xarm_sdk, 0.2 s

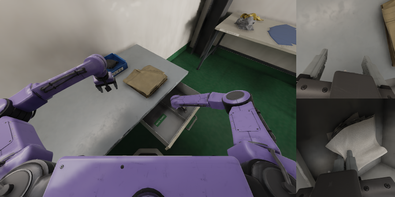R 557 -271 673, 37 -34 -87, 64 -58 50, 8. L 511 248 963, 15 9 -98, 34 -94 -3, 80. Base. Head 0 57. Camera 120 0 1453, 54 0 -84, 0 -100 0
right.set_servo_cartesian([556.7, -270.6, 672.6, 150.0, 0.1, 47.9])
right.set_gripper_position(71)
left.set_servo_cartesian([511.2, 247.7, 962.8, -178.2, -10.1, 19.7])
left.set_gripper_position(724)
base.move(0.0, 0.0, 0.0)
head.move(0.0, 57.3)

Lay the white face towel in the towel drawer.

right.set_servo_cartesian([550.2, -265.0, 666.0, 152.1, -0.2, 47.9])
right.set_gripper_position(40)
left.set_servo_cartesian([511.3, 247.6, 963.1, -178.2, -10.1, 19.7])
